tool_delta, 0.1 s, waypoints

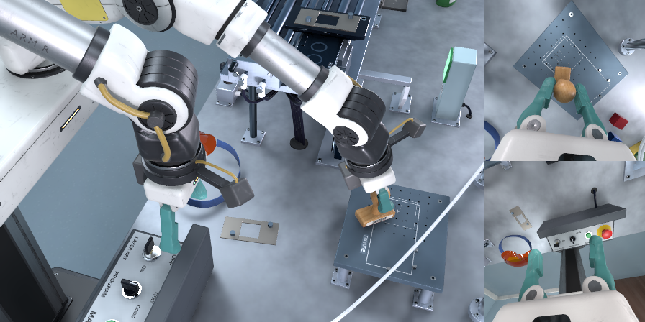R -86 503 395, 0 100 0, -32 0 -95, 72. L 206 647 546, 33 94 7, 21 0 -98, 27. Camera 1566, -2 72 70, 100 3 0

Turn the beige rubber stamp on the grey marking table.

R500500500500500500500 L499502498490500525473
